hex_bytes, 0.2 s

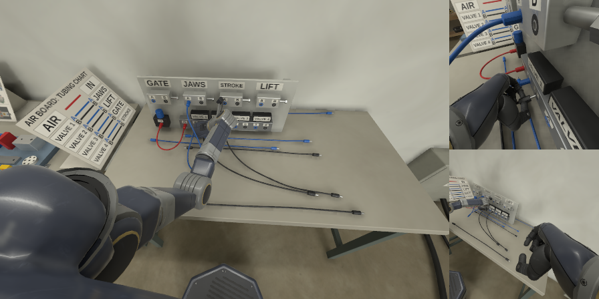R 573 243 48, -40 90 19, -13 -26 96, 10, tips 17 29 106, 18 64 108, 6 44 74, -10 40 66, -21 39 59. L -104 621 636, 2 88 48, 100 0 -3, 1, tips 17 -35 106, 19 -57 108, 6 -45 63, -10 -42 56, -22 -42 51. Base. Head 24 50. Camera 1514, 0 77 64, 100 0 0

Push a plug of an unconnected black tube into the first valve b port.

8017FB7FF800800800E6E80080080080080080080080080080080080080080080082480380A800800800FEE800800800800800800800800800800800800800800800800800800800800
